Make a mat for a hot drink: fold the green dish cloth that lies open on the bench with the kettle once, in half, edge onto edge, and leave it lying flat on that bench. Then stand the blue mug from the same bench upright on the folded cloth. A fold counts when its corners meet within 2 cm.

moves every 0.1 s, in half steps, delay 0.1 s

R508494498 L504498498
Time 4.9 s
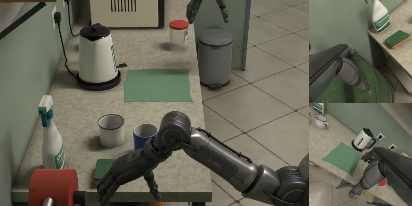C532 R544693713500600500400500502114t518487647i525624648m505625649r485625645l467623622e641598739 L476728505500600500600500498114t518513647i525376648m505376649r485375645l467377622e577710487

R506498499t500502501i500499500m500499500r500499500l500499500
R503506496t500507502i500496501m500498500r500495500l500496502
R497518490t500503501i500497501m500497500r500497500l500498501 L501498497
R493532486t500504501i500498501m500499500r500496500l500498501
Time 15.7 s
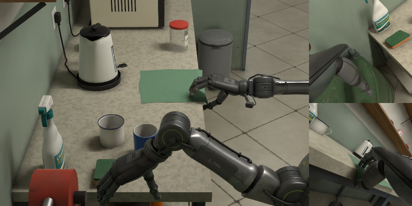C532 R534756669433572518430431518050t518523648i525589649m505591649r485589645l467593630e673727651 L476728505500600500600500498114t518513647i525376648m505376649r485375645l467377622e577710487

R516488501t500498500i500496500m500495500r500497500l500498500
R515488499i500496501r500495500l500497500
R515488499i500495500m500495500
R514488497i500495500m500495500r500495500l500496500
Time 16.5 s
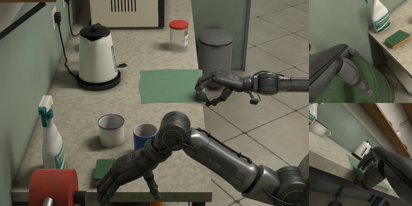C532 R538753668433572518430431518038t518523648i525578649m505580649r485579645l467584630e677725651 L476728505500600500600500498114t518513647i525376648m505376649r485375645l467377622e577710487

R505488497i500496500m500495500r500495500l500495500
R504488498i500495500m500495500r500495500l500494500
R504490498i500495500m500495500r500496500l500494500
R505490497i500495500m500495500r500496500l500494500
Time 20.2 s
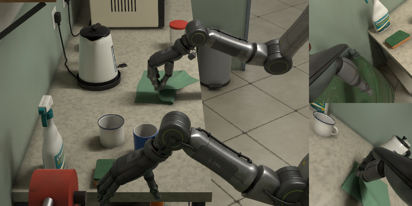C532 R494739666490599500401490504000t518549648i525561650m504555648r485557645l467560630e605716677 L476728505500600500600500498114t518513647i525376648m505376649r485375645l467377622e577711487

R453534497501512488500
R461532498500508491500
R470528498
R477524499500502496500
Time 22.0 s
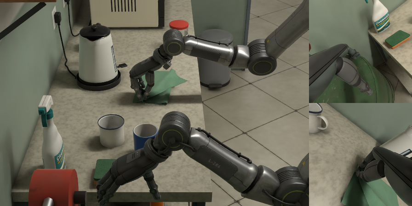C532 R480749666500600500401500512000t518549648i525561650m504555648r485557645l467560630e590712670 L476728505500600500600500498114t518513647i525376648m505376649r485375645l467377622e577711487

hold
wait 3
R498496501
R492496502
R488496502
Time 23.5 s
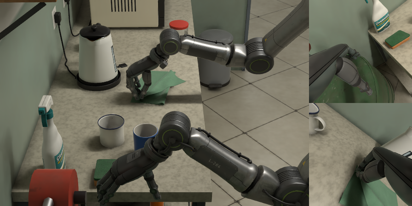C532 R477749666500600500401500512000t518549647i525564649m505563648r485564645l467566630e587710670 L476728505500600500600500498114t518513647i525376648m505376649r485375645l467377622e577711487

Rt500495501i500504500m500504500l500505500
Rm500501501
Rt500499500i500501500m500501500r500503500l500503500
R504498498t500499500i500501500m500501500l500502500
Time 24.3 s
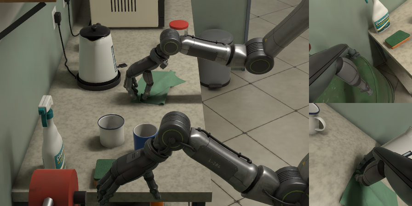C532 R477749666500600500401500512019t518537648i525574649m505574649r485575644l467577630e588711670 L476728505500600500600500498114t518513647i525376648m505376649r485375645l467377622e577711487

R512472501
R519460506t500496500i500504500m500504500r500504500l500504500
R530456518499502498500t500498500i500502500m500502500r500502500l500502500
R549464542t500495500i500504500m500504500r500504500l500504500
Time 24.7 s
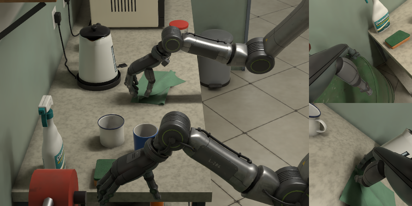C532 R479745666500600500401500512025t518534648i525577649m505577649r485578644l467580630e588711671 L476728505500600500600500498114t518513647i525376648m505376649r485375645l467377622e577711487

R566476563500504496500t500498500i500501500m500501500r500501500l500501500
R579486578500504496500t500495500i500504500m500505500r500504500l500504500
R582492584499504494500t500499500i500502500m500502500r500502500l501502500
R585494586499504494500t500496500i500505500m500505500r500505500l501505500
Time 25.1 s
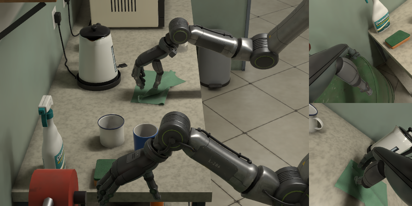C532 R487741674501600500401501514032t518530648i525581649m505581649r485581644l467583630e595710680 L476728505500600500600500498114t518513647i525376648m505376649r485375645l467377622e577711487

R583496586499504494500t500499500i500502500m500501500r500502500l500502500
R575496576499504494500t500495500i500504500m500504500r500504500l500505500
R561496561t500495500i500504500m500504500r500504500l500504500
R540496538l500504500
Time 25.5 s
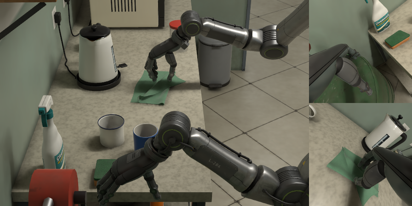C532 R500741688504600499401504516040t517527648i525585649m505585649r485585645l467588630e606707694 L476728505500600500600500498114t518513647i525376648m505376649r485375645l467377622e577711487

hold
hold
R504496500
hold
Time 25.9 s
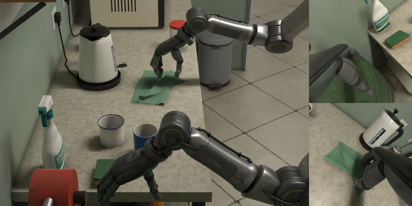C532 R505740693505600499402505517047t517523648i525588649m505588649r485589645l467592630e611705699 L476728505500600500600500498114t518513647i525376648m505376649r485375645l467377622e577710487

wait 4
R503496496
hold
hold
hold
R510510493500502500500
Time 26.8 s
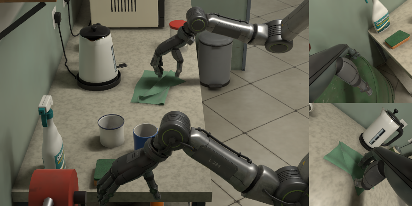C532 R505740693505600499402505517047t517523648i525588649m505588649r485589645l467592630e611705699 L476728505500600500600500498114t518513647i525376648m505376649r485375645l467377622e577711487

R519524488500504500500
R528538485
R530542484500504500500
R525540487
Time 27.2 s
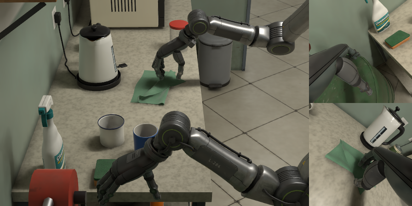C532 R507743691505600499402505518047t517523648i525588649m505588649r485589645l467592630e613707697 L476728505500600500600500498114t518513647i525376648m505376649r485375645l467377622e577711487

R513532491
R507526496
R504522498
hold
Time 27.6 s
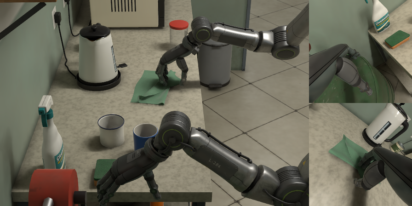C532 R510749690505600499402505519047t517523648i525588649m505588649r485589645l467592630e617710695 L476728505500600500600500498114t518513647i525376648m505376649r485375645l467377622e577710487

hold
R504502498
Rm500501501
Ri500501501
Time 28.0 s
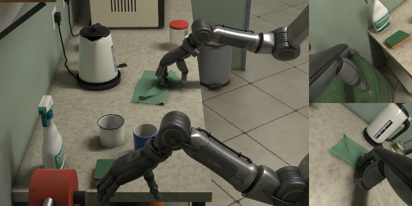C532 R510751690505600499402505519047t517523648i525588649m505588649r485589645l467592630e617711694 L476728505500600500600500498114t518513647i525376648m505376649r485375645l467377622e577710487

hold
R504502498i500502501
R508502498m501502500
R515502499i500502500
R529502499
R542502498
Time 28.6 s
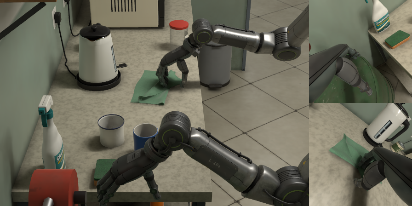C532 R510750690504600499402504519049t517523648i525589650m505589649r485589645l467592630e618711694 L476728505500600500600500498114t518513647i525376648m505376649r485375645l467377622e577710487

R555502498
R564502498m499499500
R569502498i500498500
R569502498
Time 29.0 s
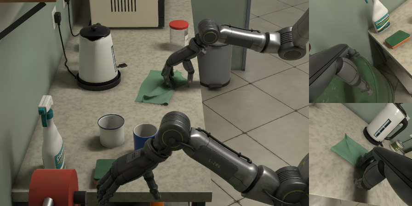C532 R517750690504600499402504519050t517523648i525591649m505590649r485589645l467592630e624711696 L476728505500600500600500498114t518513647i525376648m505376649r485375645l467377622e577710487

R567502499i500498500
R563502499i500498499
R551502498m500499500
R539502498i500498500
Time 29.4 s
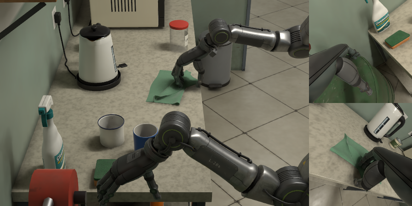C532 R526750690504600499402504519049t517523648i525589649m504589649r485589645l467592630e634711699 L476728505500600500600500498114t518513647i525376648m505376649r485375645l467377622e577710487

R526502498
hold
hold
Rm500500501
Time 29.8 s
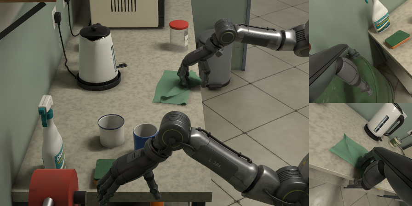C532 R531750690504600499402504519048t517523648i525589649m505589649r485589645l467592630e638710700 L476728505500600500600500498114t518513647i525376648m505376649r485375645l467377622e577710487

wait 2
R507494501500500500500
R508488503501500502500
R516486510502498512500m501500500
R525486514504498525500
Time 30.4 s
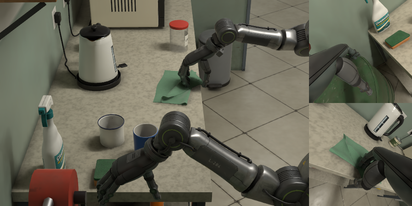C532 R532750690504600499402504519048t517523648i525588649m505589650r485589645l467592630e639710700 L476728505500600500600500498114t518513647i525376648m505376649r485375645l467377622e577710487

R535492520507496535500i500501500m500500499 L504498498
R542498521507494544500
R544502524509494547500
R544506524508494550500
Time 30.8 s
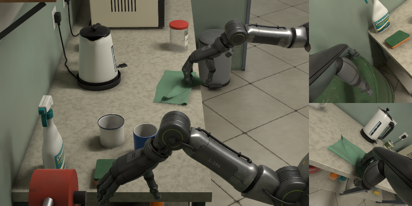C532 R535749693489599502402489517048t517523648i525588649m505588649r485589645l467592630e651707703 L476727505500600500600500498114t518513647i525376648m505376649r485375645l467377622e577710487

R540510524510498549500
R535514525510502549500
R529518521510506545500
R522520520509508543500
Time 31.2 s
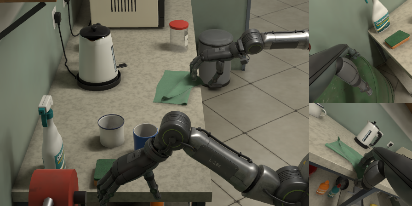C532 R540750697464593506408463515048t517523648i525589649m505589649r485589645l467592630e668706701 L476728505500600500600500498114t518513647i525376648m505376649r485375645l467377622e577710487

R518520518508510537500
R514516513506508529500
R511514508505506522500
R508510507505506518500
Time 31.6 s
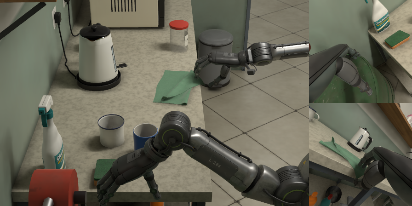C532 R542753701446583511419445517048t517523648i525589649m505589649r485589645l467592630e677708694 L476728505500600500600500498114t518513647i525376648m505376649r485375645l467377622e577710487

R506510508505506518500
R507508505504506516500
R503510505504504516500
R496510505504504516500
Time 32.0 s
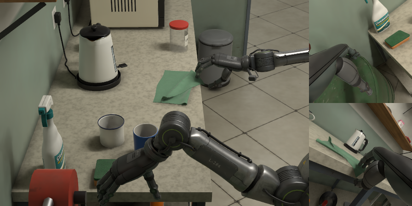C532 R542754703438577515425437518048t517523648i525589649m505589649r485589645l467592630e678710690 L476728505500600500600500498114t518513647i525376648m505376649r485375645l467377622e577710487

R484510504503504514500
R471506501
R464502501
R467500501
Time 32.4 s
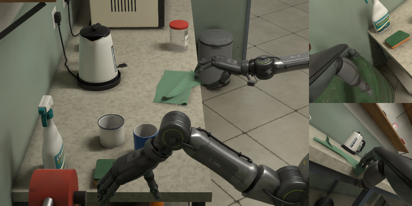C532 R540756704433572517430431519048t517523648i525589649m505589649r485589645l467592630e676713686 L476728505500600500600500498114t518513647i525376648m505376649r485375645l467377622e577710487

R475500499
hold
hold
hold
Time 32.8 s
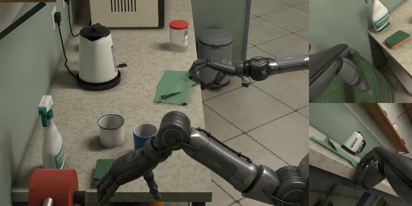C532 R535756704433572518431430519048t517523648i525589649m505589649r485589645l467592630e672715686 L476728505500600500600500498114t518513647i525376648m505376649r485375645l467377622e577710487

hold
R504492498t501502500i500497500m500498500r500498500l500498500
R504488498t501506500m500499500r500495500l500494500
R506484499t500501500i500499500r500499500l500499500
R508482498t500503500i500497500m500497500r500497500l500498500
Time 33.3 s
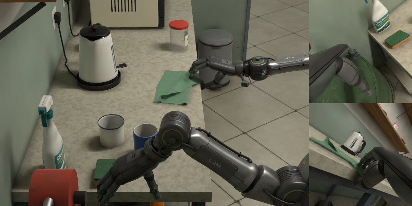C532 R535755704433572518431430519044t518525648i525586649m505587649r485587645l467589630e672715686 L476728505500600500600500498114t518513647i525376648m505376649r485375645l467377622e577710487

R508482498t500504500i500495500m500496500r500496500l500496500
R509484495t500504500m500495500
R507484496t500504500i500495500m500496500r500495500l500495500
R507486496t500504500i500495500m500496500r500495500l500495500
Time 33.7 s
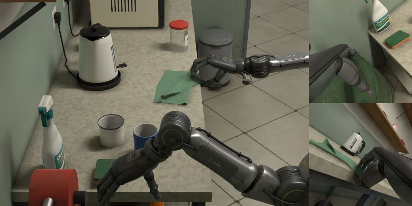C532 R536753704433572518431430519036t518529648i525582649m505584649r485582645l467585630e673714687 L476728505500600500600500498114t518513647i525376648m505376649r485375645l467377622e577710487

R508486498t500504500i500495500m500496500r500495500l500495500
R508488498t500504500i500495500m500496500r500495500l500495500
R507490496t500504500i500495500m500496500r500495500l500495500
R507490496t500504500i500495500m500496500r500495500l500494500
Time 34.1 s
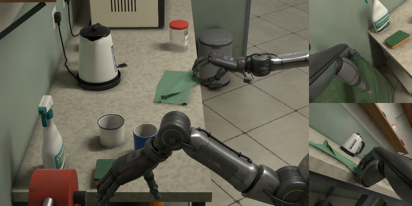C532 R537751704433572518431431519027t518533648i525576649m505579649r485577645l467579630e675713688 L476728505500600500600500498114t518513647i525376648m505376649r485375645l467377622e577710487

R507492496t500504500i500495500m500496500r500495500
R507492496t500504500i500495500m500495500r500495500l501495500
R507494496t500505500i500495500m500495500r500495500l501496500
R507494496t500505500i500495500m500495500r500495500l500495500
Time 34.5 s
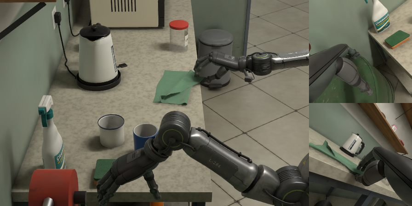C532 R538750703433572518431430519016t518538648i525570649m505574649r485570645l467573630e676712688 L476728505500600500600500498114t518513647i525376648m505376649r485375645l467377622e577710487

R507496496t499505500i500494500m500495500r500495500l500494500
R507498496t499505500i500494500m500495500r500495500l500494500
R505498497t500505500i500494500m500495500r500495500l500494500
R504496498t500505500i500493499m500495500r500495500l500494500
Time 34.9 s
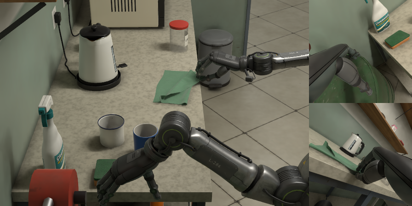C532 R539750703433572518431430519004t518544648i525564650m505567649r485564645l467566630e676712688 L476728505500600500600500498114t518513647i525376648m505376649r485375645l467377622e577710487

R496488502500504496500t500505500m500495500r500495500
R489480506498506492500t500507499m500495500
R478470509495512487500t500503499i500498499m500495500
R470462511495516482500t501510497i499495498m500499499
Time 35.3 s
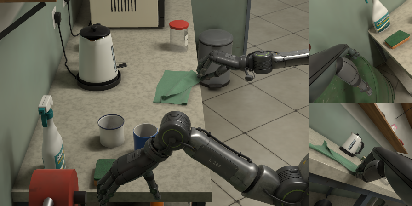C532 R538749703434573518430432520000t517544649i525560650m505561649r485558645l467560630e676712689 L476728505500600500600500498114t518513647i525376648m505376649r485375645l467377622e577710487

R464454512493518479500t503525491i498487495m500496497
R457454513491522473500t505538484i498482492m501493495
R449456515486526469500t506542481i498479491m501492496
R441464517484530465500m501492496
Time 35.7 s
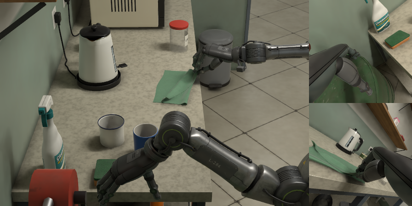C532 R533743706444580521426440529000t516546649i524559649m505559648r485558645l467560630e669711693 L476728505500600500600500498114t518513647i525376648m505376649r485375645l467377622e577710487

R438472519481532463500
R436482520481532463500
R437490521479532464500
R439498525478532466500
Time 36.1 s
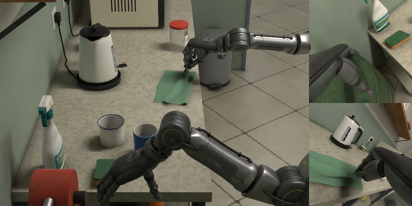C532 R524739709463591521422458547000t516549648i525560649m505560649r485558645l467560630e650711698 L476728505500600500600500498114t518513647i525376648m505376649r485375645l467377622e577710487

R440506527476532467500
R447512528478530471500
R457514525481526476500
R473510516487518484500
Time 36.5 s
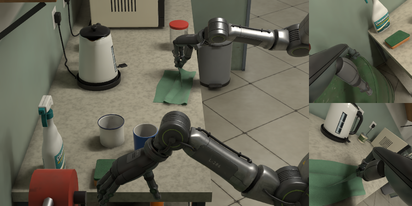C532 R515741713483598513426479564000t516549648i525560650m505561649r485558645l467560630e629709700 L476728505500600500600500498114t518513647i525376648m505376649r485375645l467377622e577711487

R487504509
hold
hold
hold
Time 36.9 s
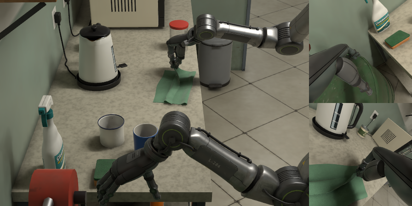C532 R512743715491599508430488570000t516549648i525560650m505561649r485558645l467560630e621708700 L476728505500600500600500498114t518513647i525376648m505376649r485375645l467377622e577711487

hold
hold
hold
R493504504496506497500
R485514510492512493500
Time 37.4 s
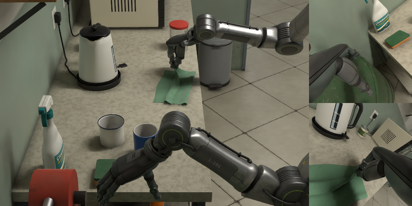C532 R512743716491599508430488571000t516549648i525560650m505561649r485558645l467560630e621708699 L476728505500600500600500498114t518513647i525376648m505376649r485375645l467377622e577711487

R477522516487516489500
R476528519486516487500
R479526516490512489500
R486522512492508493500
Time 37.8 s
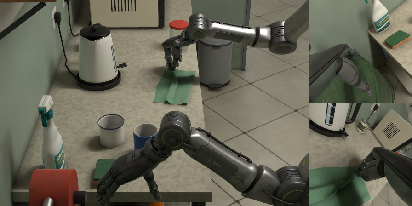C532 R508747718497600502435496576000t516550648i525561650m505561649r485558645l467560630e615706699 L476728505500600500600500498114t518513647i525376648m505376649r485375645l467377622e577711487

R492512506
hold
hold
hold
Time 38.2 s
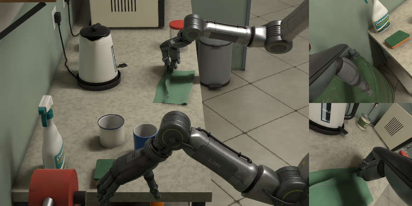C532 R507749719500600500437500578000t516550648i525561650m505561649r485558645l467560630e611705698 L476728505500600500600500498114t518513647i525376648m505376649r485375645l467377622e577711487

hold
R498498505503500501500t506533484i497480491m500492495r500501500l500501500
R497498511504500503500t504521492i498488495m500495498r500502500l500502500
R496498513506500503500t502503498i499503500m500502499r500507500l500505499
